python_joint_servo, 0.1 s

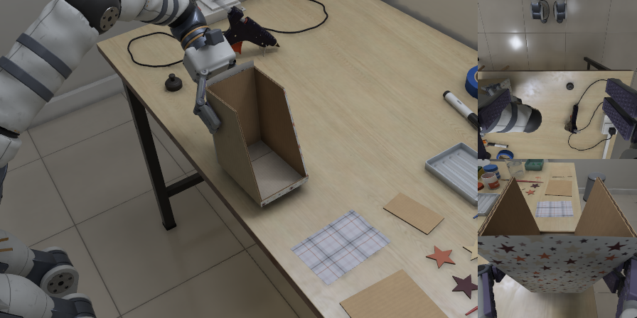R joints 147 -10 29 72 -66 -94 -42, 497 -213 132, 3 -83 -55, -100 -4 0, 104. L joints 170 15 80 72 -39 -111 63, 339 59 380, 0 0 -100, 0 100 0, 120. Torso joints 371. Camera 131 -944 760, 32 67 -67, 86 -51 -10
right.servo_j([2.561, -0.169, 0.504, 1.263, -1.151, -1.648, -0.726])
right.gripper.move(0.104)
left.servo_j([2.959, 0.256, 1.403, 1.259, -0.678, -1.932, 1.092])
left.gripper.move(0.120)
torso.move(0.371)

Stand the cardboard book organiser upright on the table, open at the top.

right.servo_j([2.525, -0.165, 0.507, 1.266, -1.169, -1.631, -0.696])
right.gripper.move(0.090)
left.servo_j([2.957, 0.257, 1.402, 1.260, -0.678, -1.930, 1.092])
